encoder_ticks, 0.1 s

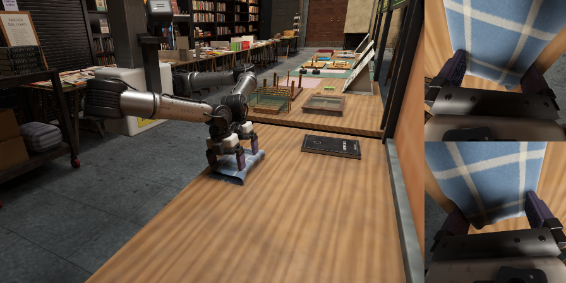R joints 112 34 -118 103 94 -66 -28, 557 -158 37, 20 2 -98, 98 6 20, 94. L joints 99 11 -100 89 88 -80 -8, 549 -31 37, 20 1 -98, -98 -6 -21, 92. Torso joints 155. Camera 949 -854 472, -50 77 -40, 85 53 -3
3318,2438,710,3216,3119,1299,1729,94,3178,2170,908,3061,3044,1137,1960,92,155

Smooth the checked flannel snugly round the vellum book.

3313,2432,712,3202,3120,1299,1721,94,3175,2168,908,3045,3045,1137,1948,92,154
